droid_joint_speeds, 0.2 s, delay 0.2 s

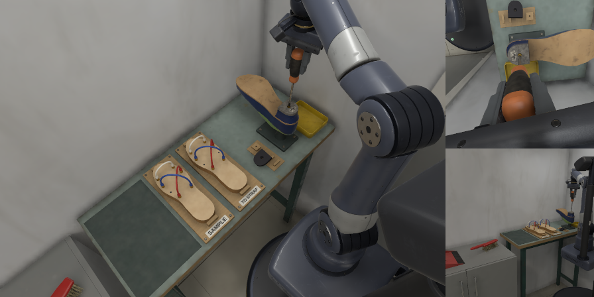R joints 29 11 64 1 105 -129, 387 -180 332, 1 1 -100, 99 17 1, 29. Torso joints 427. Base. Camera 56 363 884, 43 -35 -83, -70 -71 -7

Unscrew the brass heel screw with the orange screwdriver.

[0.01, 0.00, -0.01, 0.00, 0.01, 0.03, 1.00, 0.000, 0.000, 0.000, 0.00]
